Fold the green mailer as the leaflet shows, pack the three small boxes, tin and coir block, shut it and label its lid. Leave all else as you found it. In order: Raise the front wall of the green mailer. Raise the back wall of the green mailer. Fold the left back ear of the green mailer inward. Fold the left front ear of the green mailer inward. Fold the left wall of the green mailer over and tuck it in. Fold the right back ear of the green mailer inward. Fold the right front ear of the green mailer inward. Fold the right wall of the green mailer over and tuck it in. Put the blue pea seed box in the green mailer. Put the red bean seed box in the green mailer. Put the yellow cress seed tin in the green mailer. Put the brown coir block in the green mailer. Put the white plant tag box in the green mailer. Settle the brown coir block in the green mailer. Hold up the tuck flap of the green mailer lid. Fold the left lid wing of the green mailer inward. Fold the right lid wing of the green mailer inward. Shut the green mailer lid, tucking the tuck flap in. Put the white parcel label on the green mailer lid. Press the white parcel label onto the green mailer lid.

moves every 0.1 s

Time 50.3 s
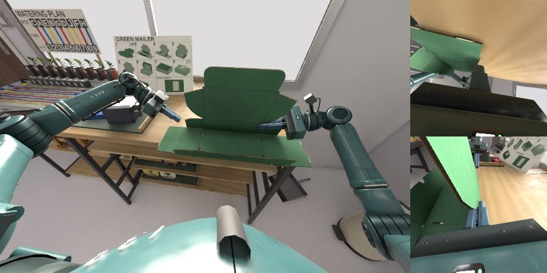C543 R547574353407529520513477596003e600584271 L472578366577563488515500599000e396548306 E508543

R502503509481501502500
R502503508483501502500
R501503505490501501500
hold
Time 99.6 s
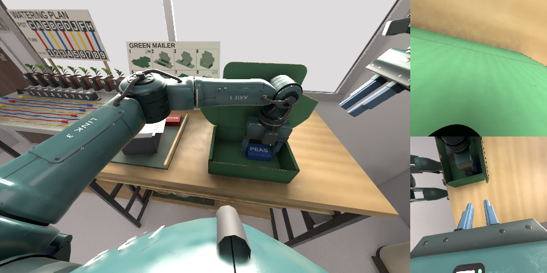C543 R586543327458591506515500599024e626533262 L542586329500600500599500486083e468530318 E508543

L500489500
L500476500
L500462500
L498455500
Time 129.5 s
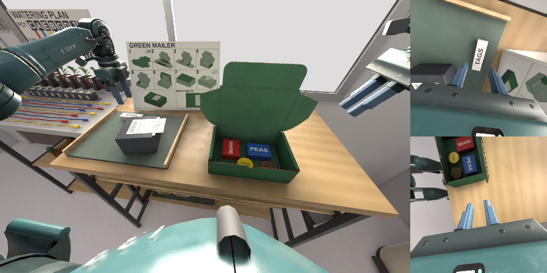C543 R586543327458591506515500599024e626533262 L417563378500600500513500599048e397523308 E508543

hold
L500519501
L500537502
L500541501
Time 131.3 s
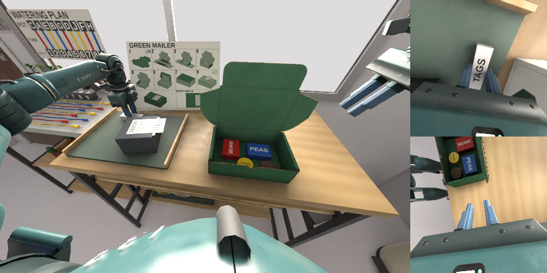C543 R586543327458591506515500599024e626533262 L417585379500600500513500599028e395532307 E508543

L500488500
L500474500
L501460500
L503452498e505478501
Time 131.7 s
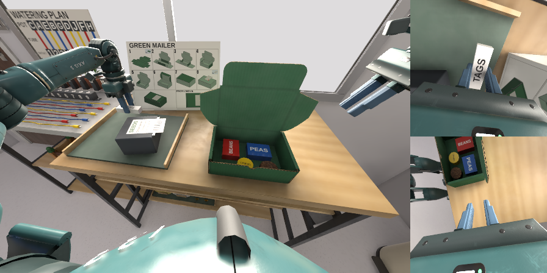C543 R586543327458591506515500599024e626533262 L418572379500600500513499599028e396528307 E508543

L513457490500505500500e501480498
L525469481500511500500e497485495
L535484473499520500500e495493495
L541495469499527500500
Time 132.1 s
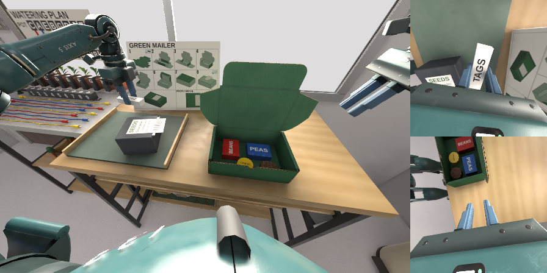C543 R586543327458591506515500599024e626533262 L429560370500600501535500594028e395522306 E508543

L544500467499531500500
L545501467499532500500
L545501467499532499500
L545501467499532499500
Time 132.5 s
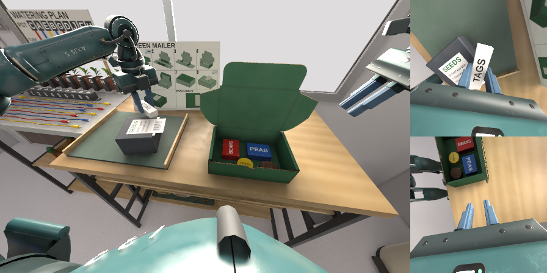C543 R586543327458591506515500599024e626533262 L449561355500600500574500568028e395522306 E508543

L545500467500532500500
L545500466500532500500
L544500467499532499500e517494510
L544501468499531499500
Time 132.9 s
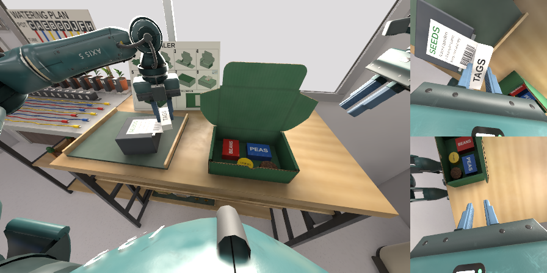C543 R586543327458591506515500599024e626533262 L468561341500600500597500525028e401521309 E508543

L546500471499531500500
L548500475499530500500
L551500484500522500500
L554500491500512499500
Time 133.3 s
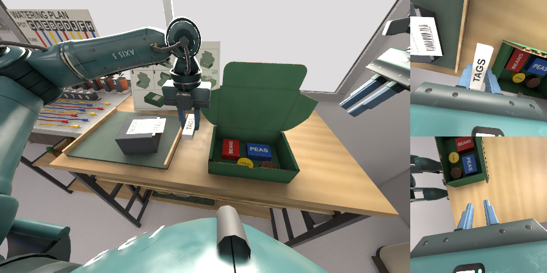C543 R586543327458591506515500599024e626533262 L490560332499600500599501488028e415519316 E508543

L555500495
L554501496
L554504496e550495505
L550509496
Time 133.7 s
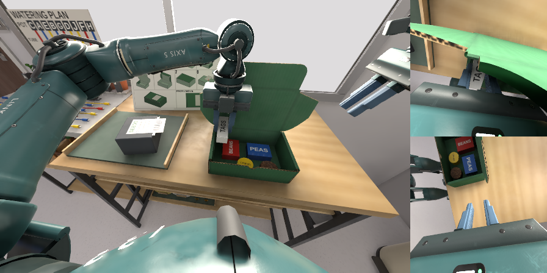C543 R586543327458591506515500599024e626533262 L513562330500600499599500486028e437518321 E508543

L533523498
L513537500
L502537501
L500528500
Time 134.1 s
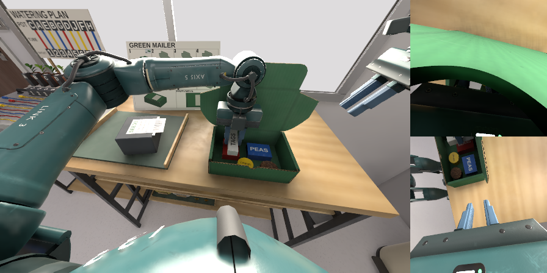C543 R586543327458591506515500599024e626533262 L519575330500600500599500486028e445523322 E508543

L500518499
L500511500500500500515
L500506500500500500510
hold
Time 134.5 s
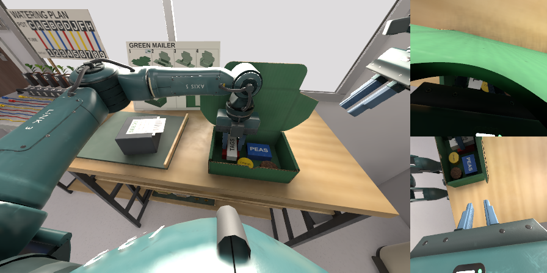C543 R586543327458591506515500599024e626533262 L520580330500600500599500486038e445526322 E508543

hold
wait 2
L500488500
L503478498
L514480490
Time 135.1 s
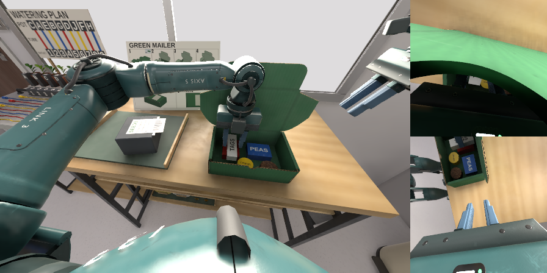C543 R586543327458591506515500599024e626533262 L520575329500600500599500486038e446524322 E508543

L526488481500500500514
L534495476
L536499475500500500522
L536501474
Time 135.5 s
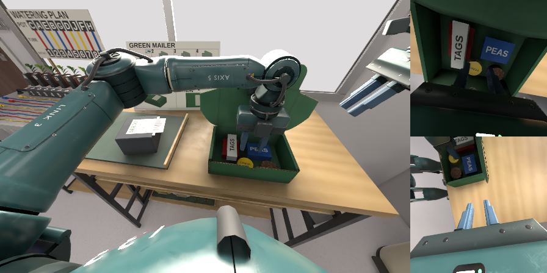C543 R586543327458591506515500599024e626533262 L533572320500600500599500486038e459522320 E508543

L534503475
L526514482
L515525489
L506524495
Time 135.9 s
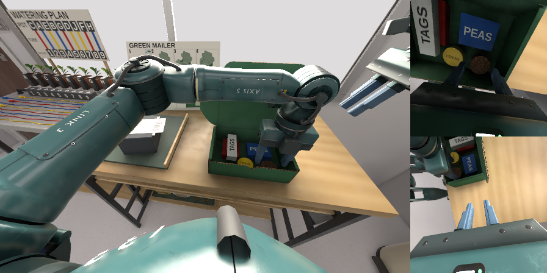C543 R586543327458591506515500599024e626533262 L544578312500600500599500486060e470524317 E508543

L502518499
L500515500
L500513500
L500508500
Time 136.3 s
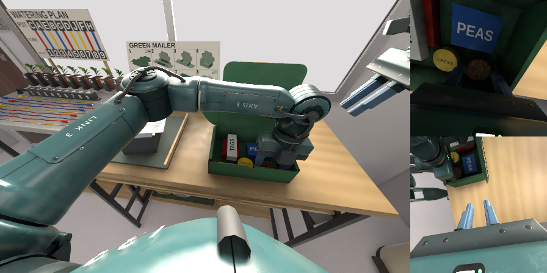C543 R586543327458591506515500599024e626533262 L545584311500600500599500486060e471528317 E508543

hold
hold
L500500501500500500478
hold
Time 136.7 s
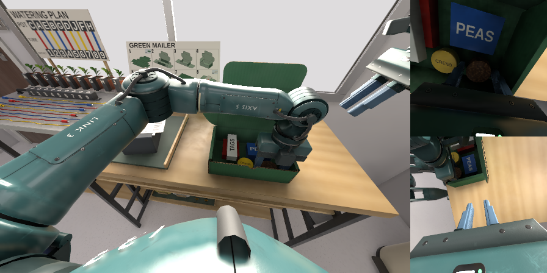C543 R586543327458591506515500599024e626533262 L545585312500600500599500486055e470528317 E508543

L500500500
hold
hold
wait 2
L500499502
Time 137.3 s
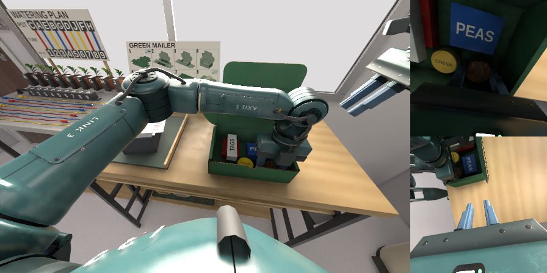C543 R586543327458591506515500599024e626533262 L545585312500600500599500486050e470528317 E508543

L500498503
L501499505
L501501505500500500515
L500502503500500500510
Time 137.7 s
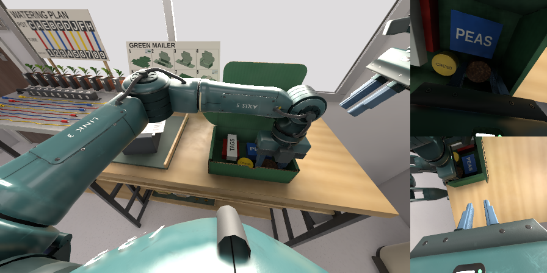C543 R586543327458591506515500599024e626533262 L545585314500600500599500486055e471528317 E508543

hold
L500500500
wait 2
L500488500
L500475500
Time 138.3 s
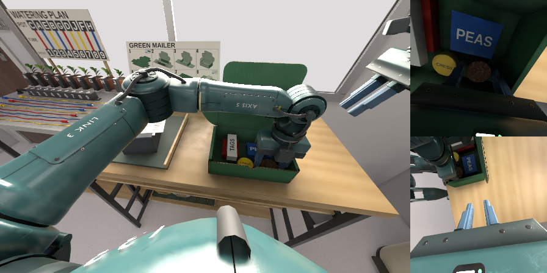C543 R586543327458591506515500599024e626533262 L545583313500600500599500486060e471528317 E508543

L500463500
R500499500 L499456501
R500497502500500503500 L492454502
R499492505501500508500 L483459504
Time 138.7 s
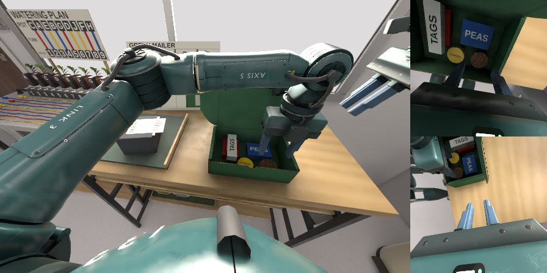C543 R586542328456590506515500599024e625533262 L544566314500600500599500486060e469519316 E508543

R498485509502500517500 L470472507
R498478513503500524503 L458485509499499500495
R496475516503500527500 L452491511492489495500e444502512
R493475516503500527500 L452493511484479489500
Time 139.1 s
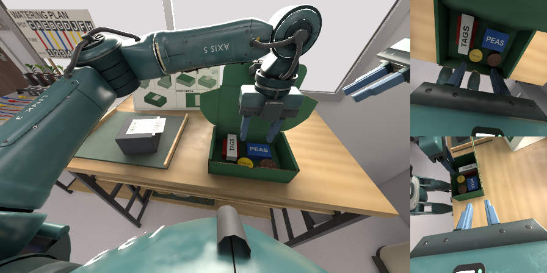C543 R585534333430571509515502599027e624535264 L528557318504600496600496493055e452516320 E508543

R487480514504501527500 L452494511480474487500
R480485513504501528500 L452494511479473486495
R475491509503500528500 L452494511479472486500
R471497507503500526505 L452494511479473486500
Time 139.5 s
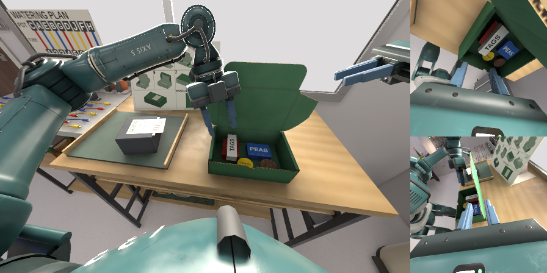C543 R577527338408537512514503599027e624542265 L507554322531591474591479536050e420526319 E508543

R470500505502500519500 L454493514479473486500
R473501504501500511500 L457493519479473486495
R482500502501500505500e500503499 L464493529479473486500e458515474
R492500501e501499498 L474492539480473486500
